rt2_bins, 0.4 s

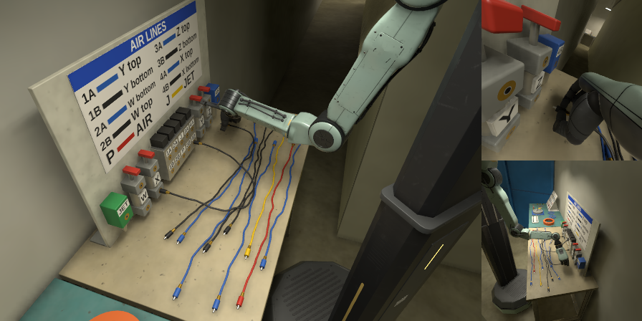R 639 152 36, 25 12 -96, 68 -73 9, 0, tips 23 42 128, 25 68 130, 8 55 75, -14 52 67. Base. Camera -316 602 762, 66 -36 -66, -48 -88 0

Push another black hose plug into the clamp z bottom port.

0 143 142 130 130 125 123 255 128 128 128 128 128 128 128 128 128 128 128 128 128 128 128
